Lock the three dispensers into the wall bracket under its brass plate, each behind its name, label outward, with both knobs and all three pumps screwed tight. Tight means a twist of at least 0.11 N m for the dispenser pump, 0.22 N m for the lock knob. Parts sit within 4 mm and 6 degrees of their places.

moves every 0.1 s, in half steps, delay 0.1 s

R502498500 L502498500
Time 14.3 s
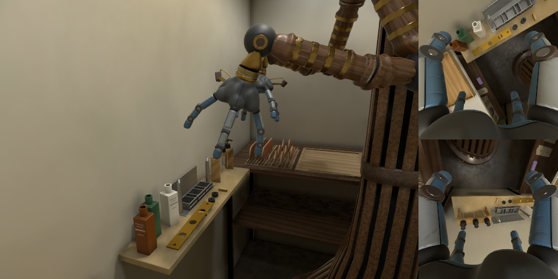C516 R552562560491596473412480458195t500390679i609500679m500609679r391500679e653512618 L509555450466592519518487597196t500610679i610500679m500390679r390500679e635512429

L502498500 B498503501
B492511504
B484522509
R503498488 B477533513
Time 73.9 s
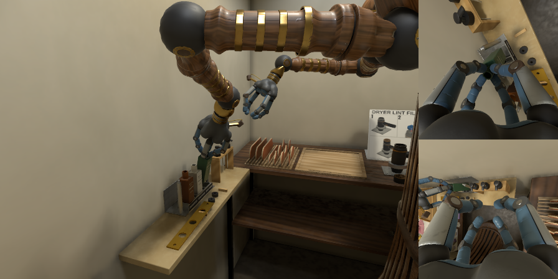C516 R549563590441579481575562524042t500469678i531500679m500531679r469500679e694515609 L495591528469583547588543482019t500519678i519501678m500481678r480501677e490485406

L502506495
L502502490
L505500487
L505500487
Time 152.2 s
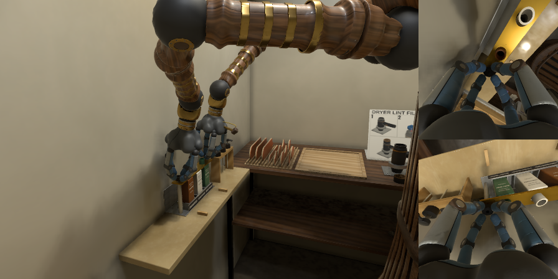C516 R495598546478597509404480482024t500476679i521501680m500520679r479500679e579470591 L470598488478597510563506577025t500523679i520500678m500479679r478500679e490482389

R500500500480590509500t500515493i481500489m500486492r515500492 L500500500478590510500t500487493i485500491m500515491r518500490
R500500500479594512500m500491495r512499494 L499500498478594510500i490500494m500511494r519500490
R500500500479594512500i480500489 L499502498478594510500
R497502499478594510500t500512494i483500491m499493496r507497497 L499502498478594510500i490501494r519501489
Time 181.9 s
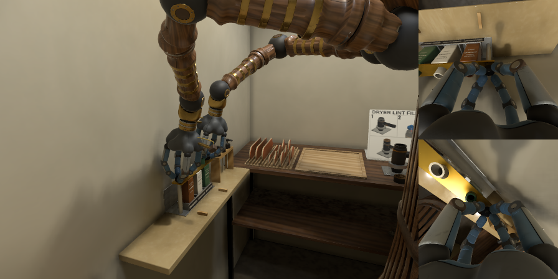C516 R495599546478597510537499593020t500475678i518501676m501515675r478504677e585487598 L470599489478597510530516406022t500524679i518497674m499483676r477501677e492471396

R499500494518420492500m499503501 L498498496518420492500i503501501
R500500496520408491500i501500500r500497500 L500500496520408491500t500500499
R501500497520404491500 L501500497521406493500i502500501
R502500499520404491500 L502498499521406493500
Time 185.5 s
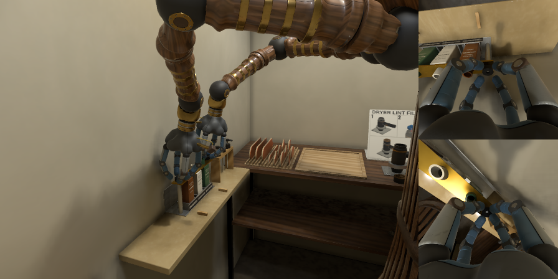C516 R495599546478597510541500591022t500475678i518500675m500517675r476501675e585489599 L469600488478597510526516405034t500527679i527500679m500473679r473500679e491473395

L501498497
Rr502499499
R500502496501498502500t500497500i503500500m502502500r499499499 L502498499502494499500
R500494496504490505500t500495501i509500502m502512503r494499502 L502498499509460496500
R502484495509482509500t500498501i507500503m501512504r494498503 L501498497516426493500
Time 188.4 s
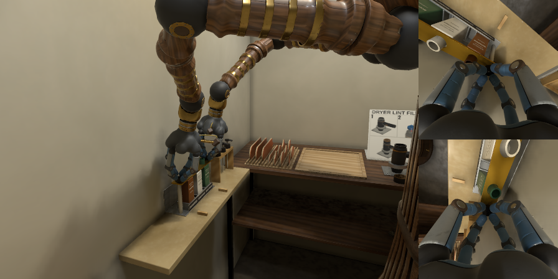C516 R495600546478597510456481588017t500478679i516500676m500515675r480501677e581479594 L470599489478597511564523427017t500521678i516498675m499484675r483500677e491475393

R497504497478594510500t500510495i492499496m501494497r511497495 L496506495480586509500t500501500i501500500m500499500r496500502
R497504497477596512500t500504498i497500498m500498499r504499498 L496504495485558507500t500501499i502500500m501498500r495499501
R497504497477594512500t500500499i500501500m499501501r499500501 L494502496493522503500t500501499i503501501m501497500r494499501
R497502497489542505500t500500499i501501499m499502501r498500500 L497500497502478499500t500501499i503502501m500496500r495500501
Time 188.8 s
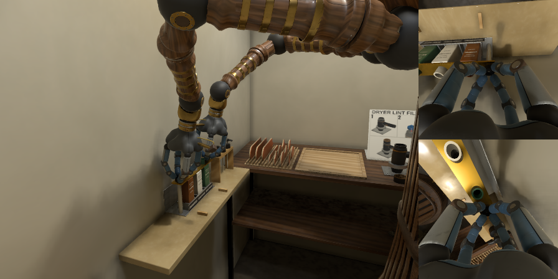C516 R495599546478597510526496597019t500477679i516499676m501515675r480502677e584485597 L470599489479597510527516405021t500524678i518496674m499483675r478499678e491472395

R497500497505468498500t500499499i503501500m499502501r498499500 L497500497513436494500t500501499
R497500497516424493500t500498500i504500500m499503501r498499500 L498500496521414493500i502502500
R498500496520410491500m501504501 L500500496521408493500r499500500
R501498497521408493500r500501499 L501500497520406491500i500499500
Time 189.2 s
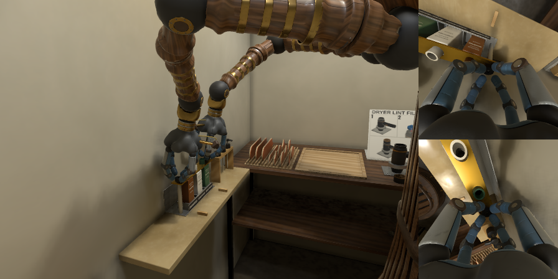C516 R494599545479597510482486597023t500475679i519500676m499518675r475500678e582481595 L469599488478597510575523438025t500525677i521500675m499480675r476500678e491475393

R502498499521408493500t500499500 L501500497520406491500i500498501e495538485
R500498500520408491500 L502498499520408491500
R502498499520408491500 L504498498521408493500t500499500i499499500
R504498498520408491500m500499500 L503498501523408492500i498500499
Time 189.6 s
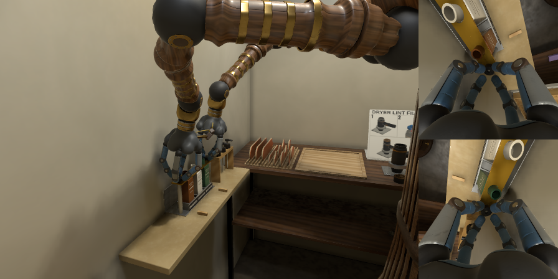C516 R494599545478597510423477559026t500474679i520500676m500520676r475501677e580475593 L469599488478597509597521506026t500525678i521498676m499480675r475500678e490482389

R504498500522408490500i503500503m500503503r500499502 L502500499523410492500t500502501i503502503m501496503r502500500
R502500499520408491500i501500503m500501503r501499502 L502502499520410491500i502502503m501498503r504500500
R502502499520412491500m500500502 L502504499520412491500m501499503
R502502499515440493500i497500501m500497501r504499500 L502502499515438493500i498501501m500502501r501500500
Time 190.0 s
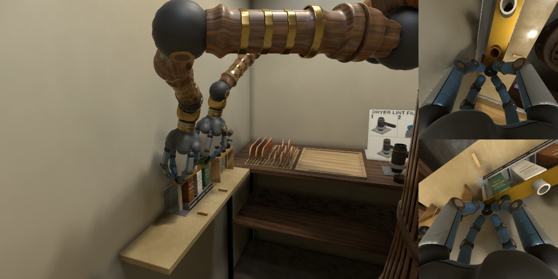C516 R494600546478597510403478492028t500474679i522500679m500522679r476501679e579471591 L469600488478597510571509570030t500527679i523500678m500477678r477499679e490489386

R502502499505476498500i501500500r505499500 L502502499i496500500m500504500r499501500
R503502501495524502500t500504498i495500497m500495497r505500497 L503502501495524504500t500497499i497500498m500503498r505501498
R503502501485568507500t500509496i489500494m500489494r510500494 L503500503484568509500t500493497i492500495m500508495r511501495
R503500501480588509500t500511495i485500492m500487492r513499492 L503498501480588509500t500492496i492500494m500508494r512500494
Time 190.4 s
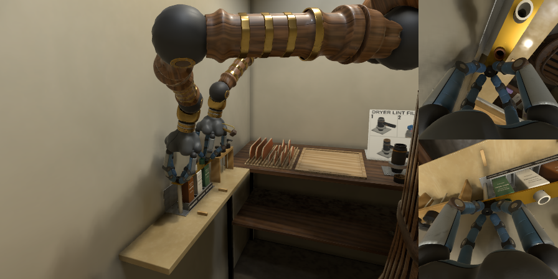C516 R494600546478597510403477506022t500476678i521500678m500518678r479502678e579472591 L469600488478597510580512559024t500525678i520499677m500481677r478500678e490487387

R502500499478592510500t500510495i483500491m500487492r514497492 L503498501478592510500t500493497i490501495m500509495r513499494
R504500498478592510500t500511495i482501490m500487492r516496492 L502498499478592510500t500492496i490501494m500509495r515499492
R503500497478592510500m500489494r515496492 L502498499480592509500t500492496i489502494m500509495r517499490
R501502497478592510500m500494497 L501500497480592509500t500494497i492503496m500505498r515499492
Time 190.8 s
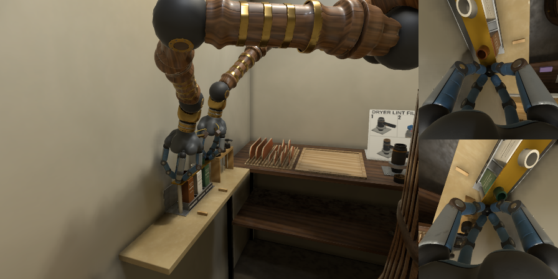C516 R495600546478597510433478570017t500477678i520500678m501513675r480502677e581477594 L469600489478597510597523491018t500523677i518498676m500486674r479501678e490481390

R500502496478592510500t500511494i482500490m499493497r515495492 L501500497478592510500m500503499
R500502496478592510500 L501500497477592508500r516499491
R498504496478592510500t500511494i490498495r515493492 L498500496477592508500t500497499i497505499m500498501r511499494
R498504495478592510500 L498502496478590510500t500499499i499505500m500496502r508499495
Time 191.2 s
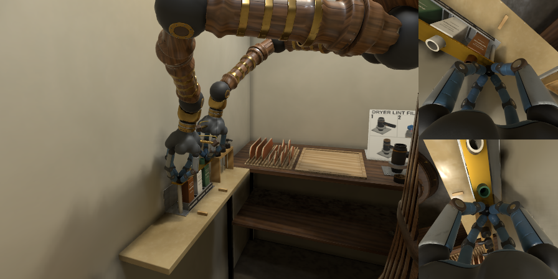C516 R495600546478597510497489599017t500476678i515500676m501513675r480502677e583483596 L470600489478597510565522427018t500523677i518497676m500485675r481500677e491475393

R498504495480586509500t500510495i492500496m498495498r512496494 L498502496478586510500i499504500m500497502r505499498
R495502494485558507500t500504498i497500498m499498499r505498498 L498502496485558507500t500499499i499501499m499500500r498500501
R495500494493524503500t500499500i500500499m499500500r500501500 L498500496495524502500t500499500i499500500m500502499r496501502
Ri501500500m500501500r499500500 L498500495498506501500t500501500i501501500m500501499r495500502
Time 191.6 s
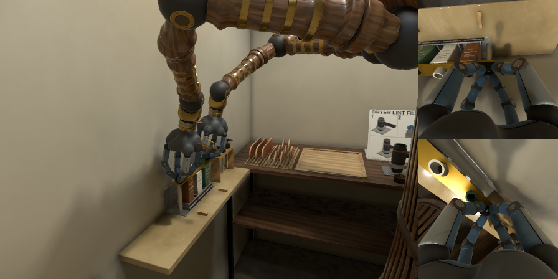C516 R495599546479597510541499591018t500477678i515500676m501514675r479504677e584486597 L470600489478597510526516405021t500524677i518496676m500483676r483500676e492472396

R496502495499500503500t500497501i502500500m500501500r498499500 Li501501500
Rt500497500i503500500m500501499 Lr497500501
Rt500499500m501501500r500498499
R498500496i502500500r500498499 L500498496t500501500i501503500m500498500r498500500
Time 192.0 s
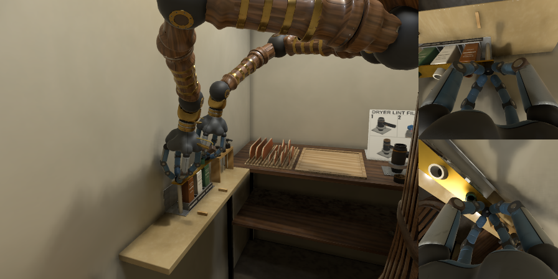C516 R495599546478597510541500591023t500474678i517500676m500516675r477504678e584486598 L469600489478597510525516405021t500525677i520495676m500484675r478500678e492471396

R500490496505490506500t500496501i509500502m501510502r495497500 L500490496504490505500t500504500i507504501m500491501r492500500
R502482495509480511500t500498500i508500502m501511503r496496500 L503480497511478510500t500502501i507506502m500492502r495500501e501502487
R505480496516468511500t500493500i513500502m500515503r490495500 L506480495519456509500t500507501i513506502m500487502r490500501e495538460
R505484498519458509500t500490500i514500501m499515502r488498501 L507486497527436506500t500511501i514502502m500485502r488500501e492562453
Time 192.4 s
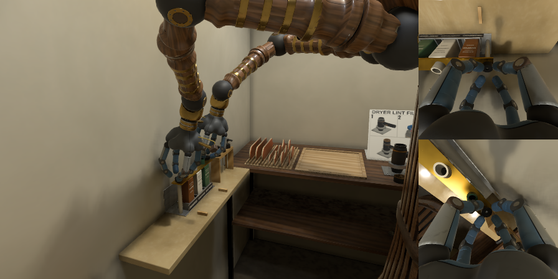C516 R494597546471595513528495596036t500471678i526500678m501527677r471500677e585483598 L469597488471595513541524412034t500528678i528500677m500475677r472500678e491473390

R505488496520452504500i512500501 L503490497531424501500t500510501i510500501m500487502
R502494499521448497500r494501501 L502494499532414494500t500506501
R502500499521444493500t500502501i499500501m500499501r501501501 L503498501534406487500t500498501i498499501m500501501r503500501
R501500502518442487500t500509500i493500500m500491500r508501500 L501502502533400481500t500492500i492499500m500504500r506500500
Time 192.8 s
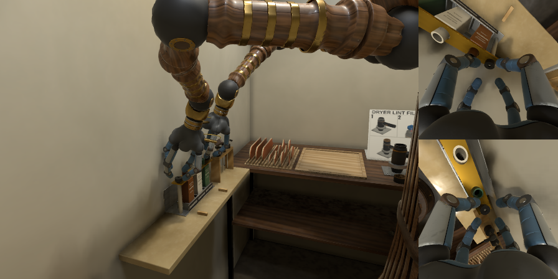C516 R495595545466593515489480597055t500462679i537500679m500537678r462500679e584476596 L469595488466593515585537462055t500537679i538500679m500463679r462500679e491485383

R501502502515440480500t500502499i497500499m500498499r503500499 L500504500532396474500t500493500i489500500m500507500r511500500
R498504501512444477500t500508496i488500495m500488495r513500495 L500506500527396472500t500494500i494500500r506500500
R500508500505454478500t500504500i497500500m500497500r503500500 L500510500521402473500t500495500i495500500m500505500r505500500e502568504
R498512501495466478500t500502502m500499502 L499514503507420477500t500498499i498500499m500502499r503500499
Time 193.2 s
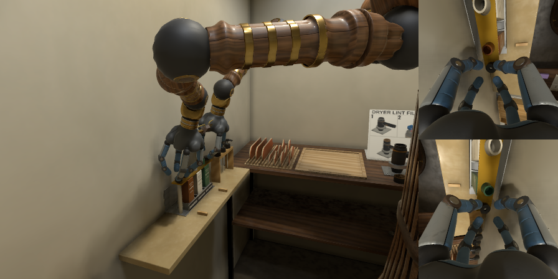C516 R494597546473596512451476584040t500470677i529500676m500529676r471500676e581471593 L469596488474596511592521532041t500530679i529500679m500469679r471500679e491496380

R499516503487476480500t500500502i501500503m500501503r499500503 L500516504493440479500t500493497i489500495m500510496r511500495
R500516504488488488500t500502500i498500501m500498501r503500501 L501514506492466486500t500499499i498500499m500501499r502500499
R502512504494496496500t500506497i494500497m500493497r507500497 L502512504t500495498i494500497m500506497r507500497
R504506498t500512495i485500493m500485493r515500493 Li497500499m500503499r503500499
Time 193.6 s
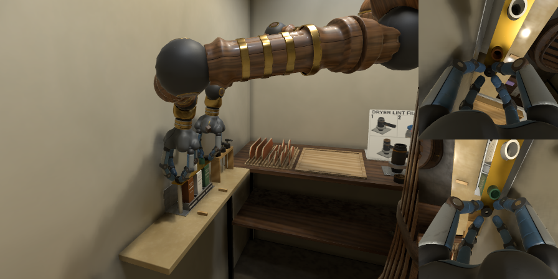C516 R494601546484599501437488576034t500473678i527500678m500527678r473500678e581476593 L469600489484599501575511565031t500525677i523500677m500475677r476500677e490504387

Rt500517492i477500487m500477487r523500487 L503500497i496500498m500505498r506500498
Rt500515493i480500489m500480489r520500489 Lt500497499i496500499m500504499r506501498
Rt500509495i490499495m500489494r513499493 Lt500496498i495500498m500504498r506501497
Ri492499496m500490495 Lt500495498i493500497m500504498r507501496
R502498499500502500500 Lt500494498i492500497m500505498r509501496
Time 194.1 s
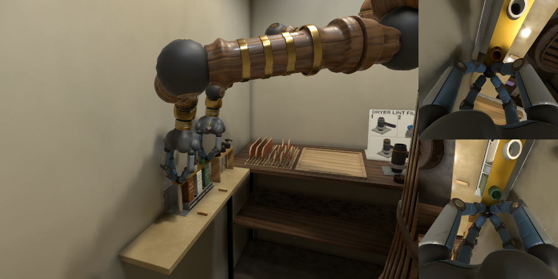C516 R494601546484599501437488576021t500478676i519500674m500519674r478501676e581476594 L469601488484599501576511564024t500523677i521500676m500480675r478499677e490504387

R501498497500514500500 L501500497500514500500t500494497i492500496m500506498r510501495
R501498497500526500500 L501500497500528500500t500493497i491500496r511501495
R501498497500532500500t500510495i490500495m499489494r514498493 L501500497500534500500t500492496i490501494m500507496r512501493
R501498497500536500500t500512494i487500493m499486492r517498491 L501500497500534500500i489501494m501507496r513500493
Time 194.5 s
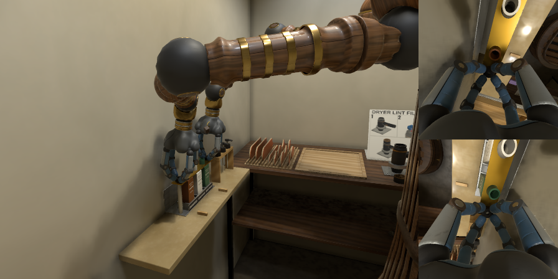C516 R495601546484599503447489584021t500478676i519500674m500519675r478501676e580476593 L469601489484599503584512554022t500522677i519499676m499481675r478501677e491503385

R501498497500536500500t500514493i484500491m499483490r519498489 L501500497500534500500t500491495i488502493m502508495r514499492
R501498497500534500500t500514492i483500490m499482489r521498488 L501500497500534500500t500490495m502508496r515499492
R501498497502534499500 L500500496500536500500i487503492m502509495r516498491
R501498497502536499500t500514491 L500500496500536500500t500489494i486503492r517498490
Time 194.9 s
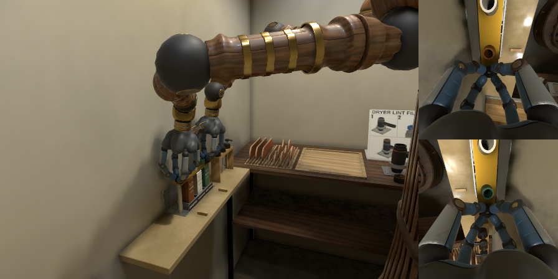C516 R495601546485599507471489595020t500479677i518500674m500518674r479501676e577475590 L469601489485599507595512530020t500522677i518499675m499483673r479501676e491501383

R500498496500536500500i484500491m498483490r520497488 L500500496500534500500t500488494m501510495r518498490
R499498498500532500500 L498502496500532500500t500490494i491503496m500506497r517498490
R499498498500520500500 L498502496500522500500t500489494m500507497r518498490
R501498497500508500500 Lt500488493i490504495m501508496r520497489
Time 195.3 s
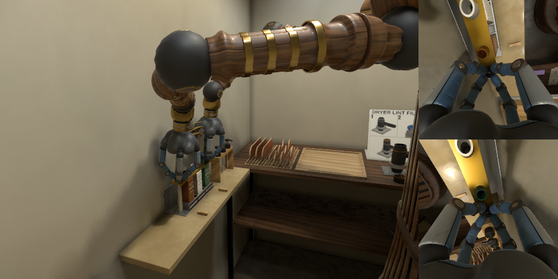C516 R495601546488599511495488599019t500479676i518500674m500518674r479501676e575475589 L469600489487599511599512506018t500522677i516499673m499484673r479501676e491500381

Ri486501491m497485491r521496487 Lt500487492i489504494m501509495r521497488
Ri488500494m497487493 Lt500486492i487505493m500510494r521497487
Lt500485491m500511493r522497486
Li486505492m500512493r523497485
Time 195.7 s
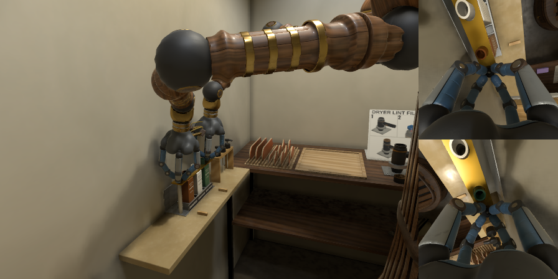C516 R495600546487599512497488599018t500478676i516500673m500516673r478501676e575475589 L469600489487598512599512505018t500521677i516499673m500484673r479501676e491500381

Rt500512493i491500494m497490494r518496489 Lt500487493i488504494m500510495r519497489
Rt500505498i496500498m499496498r507499497 L501500497t500495497i495502497m500504498r508499496
R499498498t500501500i499500500m500499500r501500500 Lt500501500i501500500m500499500r499500500
Rt500501500r501500500 L499498498
R501496497 L499496498
Rm500499500
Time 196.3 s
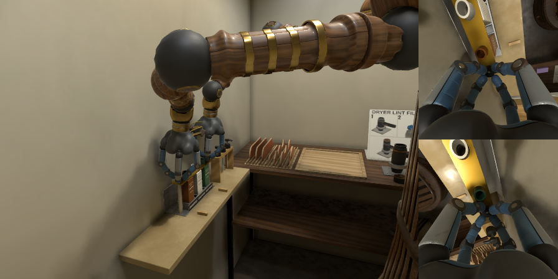C516 R494600546488599512497488599020t500477677i515500673m500517674r476502677e575474589 L469600488488599511599512505021t500524677i517499674m500484673r478502677e491500381

Lt500498499i499500500m500501500r501500500
Rt500502499r503499498 Lt500497499
Rm501499499r504499498 Lr502499500
Rt500501498i502500499m501500498r503499497 Lt500499499i502500500m500498500r499499500
R501498497501500502500t500497498i506500500m501504499r499499498 L503498497501500502500t500502498i505500500m500496500r496499499
R503496497503498503500t500496498 L505496496503498503500
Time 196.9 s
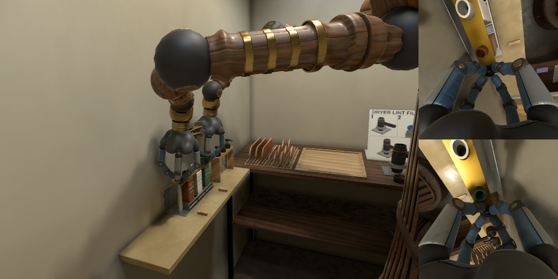C516 R494600546488599512497488599021t500477676i517500673m500517673r476501676e575474589 L469600488487599511599512505023t500525677i518499674m500483673r477501677e491500381

R504494498502488504500i504500500r499498498 L504496498503488501500t500502499r497500500
R504496500500474500500t500499501i501500501m500501501r499499499 L504496500499474498500t500502501i503500501m500497502r497500501
R503498503498460495500 L503496503496460495500t500503502i505500503m500493504r496500502e497516528
R502498504495452494500t500495504i509500506m499509506r494500504 L504498505495452494500t500503503i508501505m500490506r496499503
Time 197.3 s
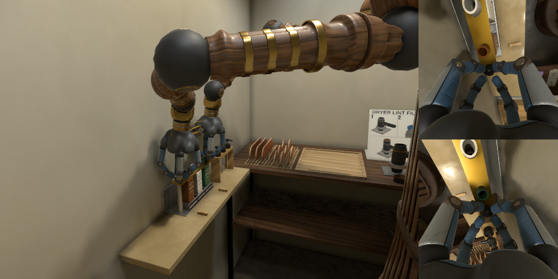C516 R494599545486598510483487598027t500474676i521500673m501520673r475500675e576473589 L469599488486599510598512518028t500527676i522499674m500480674r473501677e491500381

R502500504495452494500t500496502i508500504m499508504r495500503 L502502504497452493500t500501501i504501503m500495503r500499501
R502502504497456493500t500501500i500500501m499500501r502500500 L501502502498456495500t500501501i504501502m500495502r499499501
R502504499498464495500t500500501i503499502m500504502r499500502 L502504499498464495500i502500501
R502506499498476496500t500500501i501499502m500501502 L502504499498476496500t500499501i500500501m500501501r502500501
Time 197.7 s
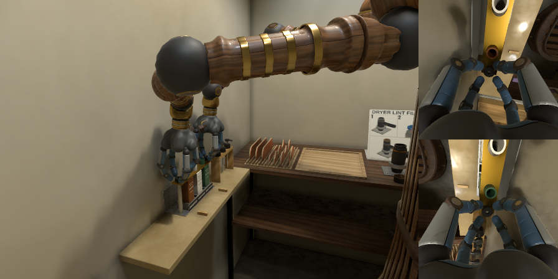C516 R494600546489599502447492585033t500472678i526500677m500525677r473500677e579477592 L469600488490599503584507553039t500529679i529500678m500471678r471500679e490503386

R502504499501488497500t500503501i498500502m500499502r501500502 L502504499499488498500t500495500i496500500m500504500r505500500
Rt500505500m500496500r505500500 Li495500500
Rt500505500i494500500m500494500r506500500 Lt500494500i495500500m500505500r506500500
Rt500505500i494500500m500494500r506500500 Lt500495500i495500500m500505500r505500500
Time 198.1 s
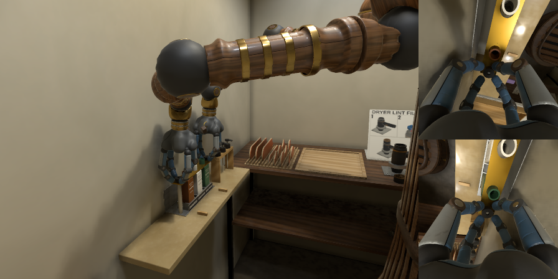C516 R494601546490600502443493582029t500476679i524500679m500524679r475500679e578478592 L469601488491600502581507558030t500524679i525500679m500475679r476500679e490504387

R502500499t500505500i494500499m500495500r506500500 Lt500498500i495500500r505500500
R502500499t500501500i493500500m500494500r503500500 Lt500501500i495500500m500505500
Rt500501499i498500499m500498499r503500499 Li499500500m500505500r501500499
Rt500508495i488500493m500488493r513500493 Lt500498499i498500499m500501500r503500499
Rt500516491i478500486m500478486r523500486 L502500499t500491496i489500494m500510494r513500494
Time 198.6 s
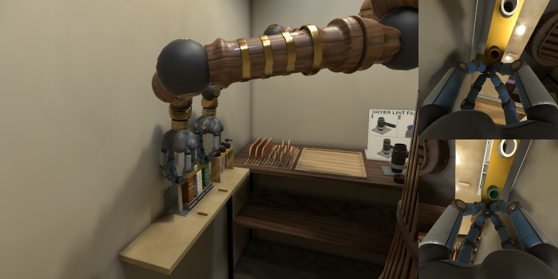C516 R494601546490600502443493582024t500477679i520500680m500521680r477500680e578478592 L469601488490600502582507557025t500524680i522500680m500480680r478500680e490504387

Rt500521488i471500481m500471481r531500480 Lt500484491i478499487m500520487r524500487
Lt500479488i470499481m500528481r531500480
Rr530498481
R502498499498500501500 Lm500526483
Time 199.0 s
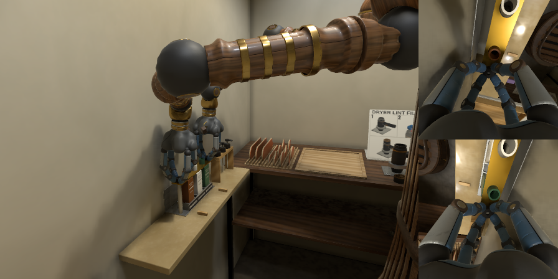C516 R494601546491600502443493582021t500479678i519500679m500519678r478501679e578478592 L469601488491600502582507557021t500521678i520500678m500481678r480500679e490504387

Li472500482
hold
R502498499501502502500 L502498499500502500500
R502498499501514502500 L502498499500512500500
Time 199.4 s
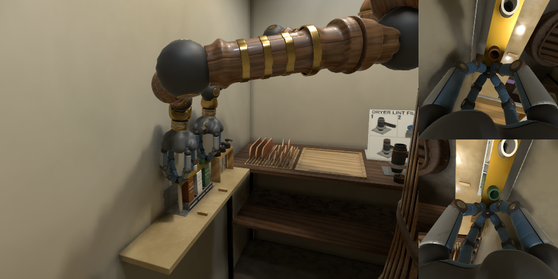C516 R494601546491600502443493582021t500479678i519500679m500519678r478501679e578478592 L469601488491600502582507557021t500521678i520500678m500481678r480500679e490504387

R502498499498526501500 L501496497500524500500
R501498497498532501500i472501482m498473483r531496480 L501496497500530500500
R501498497499532503500 L501498497501532502500
R501498497501532502500i472504482m496473483r531492480 L503498497501532502500m504526483r530496481
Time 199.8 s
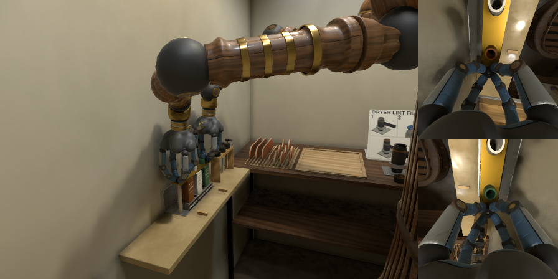C516 R495601546492600504461493592021t500479678i519497679m503519678r478505679e577477591 L469601489491600504592507539021t500521678i519498678m497481678r479503679e490503386

R501498497500534500500t500519489m494473483r531490480 L503496497500532500500i473504483m505526484
R502498499498534501500i472507482r531487480 L501498497500534500500
R502498499499532503500 L501498497500532500500i473507483m507526484r530492481
R504498498501522502500i473511483m490473483r531482480 L501496497501522502500
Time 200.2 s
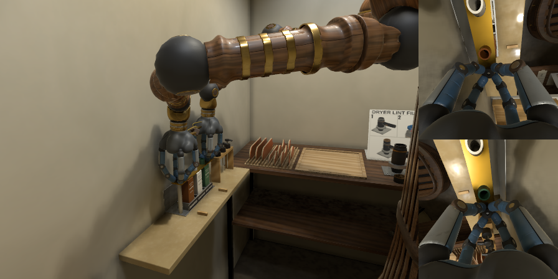C516 R494601546493600506484493598019t500479678i518495678m505519678r478509679e576477589 L469601488493600505598506516020t500521678i520495678m495481678r481505678e491502385

Li472511483m509525484r529489481
Ri474513483m488474483r531478479
Li472513482m511525484r528487481
Ri474515483r531477478
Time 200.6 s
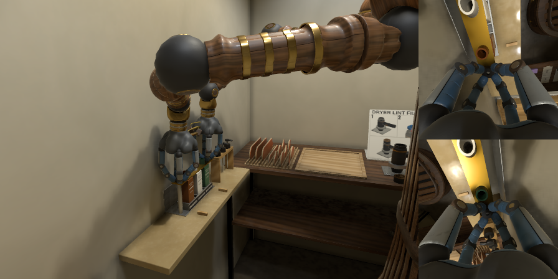C516 R494601546493600506487493599019t500479678i518496678m505518678r478509679e575476589 L469601488493600506599507513020t500521678i520495679m495482678r481505678e491502385

Rm487475484r531477479 Li471514481m511525484r528486481
Rt500515492i478510487m492478487r527482483 Lt500484491i475509485m506521487r524492485
R505496496499502503500t500506497i492498496m496492496r510493495 Lt500494497i490504495m503508496r509496495
R505496496500502504500t500499500i501493500m501500500r499500500 L502496499502502504500t500500499i500499500m500499500r499504500
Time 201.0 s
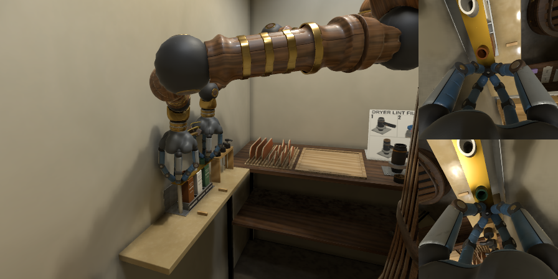C516 R494601546493600506487493599020t500479678i518504678m504519678r478509679e575476589 L469601488493600506599507513021t500522678i521495679m496482678r481499678e491502384

R505494496501504506500i502496500m500501500 L504494498502502505500t500501500i501500500r499504500
R505492496501502508500t500498500i502496500m500502500r498500500 L504494500503500507500t500501500i502500500m501498500r499503500
Rt500498499i502496499m499502499r497500500 L504494500t500501499i502500499m501498499r498502499
Rt500495500i506497500m499505499r494499500 Lt500504499i506501499m501494500r495502499
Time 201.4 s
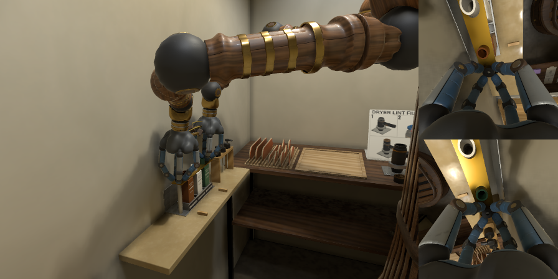C516 R494600545489599507488491599025t500477678i521499679m505522679r476509679e576475590 L469600488489599508599510513026t500525679i523495679m496479678r478502679e491501383

Rt500494500i508500500m497509499r494495500 Lt500506500i507503500m502491501r491499500
Ri507502501m496508500r496493500 Lt500504500i506504500m503492501r493498500
Rt500498501i505503501m497504501r498494500 Lt500502501r496497501
Rt500499501m498501501r499496500 Li501502500
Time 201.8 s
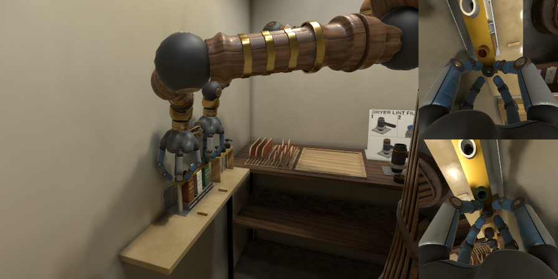C516 R494600545489599507488491599039t500471678i528499679m501530678r470503679e577475590 L469600488489599508599510513039t500530678i529498678m499471678r471502678e491501383

R504488500 L503488497m501499500
R508466499 L506466495
R517446494t500497500i503500500m499503500r497499500 L509450485503492501500t500501500i502501501m501498501r499499500
R534438489502498499500 L510448463511474500500
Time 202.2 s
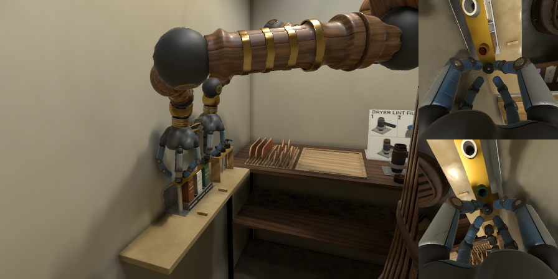C516 R496594545488599507488491599041t500470679i530500679m500530679r470501679e579470591 L470594487488599508598511515041t500530679i530500679m500470678r470500679e491497380

R552440499500492496500 L508454439519456498500
R563450529497482493500m500501500 L507460418524444496500r499500500e532514385
R559472563495476489500 L506464410528436494500e545526370
R537504587494474487500 L506464412529434491500e556532370
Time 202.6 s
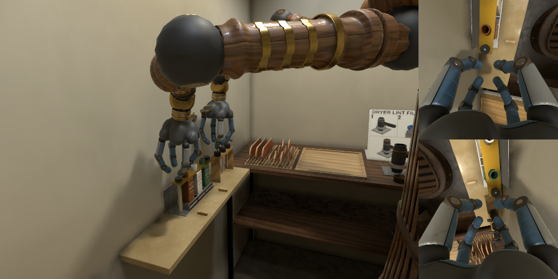C516 R508584551492600505476493597045t500468679i532500679m500533679r467500679e590462597 L471585471484597520584502554043t500531679i531500679m500469679r469500679e498498355

R510528585495476489500 L507466413530436489500e565534376
R484538558498486495500 L505468412531438486500
R479530527499494498500 L504468411532438483500
R490514507 L505466408533438481500
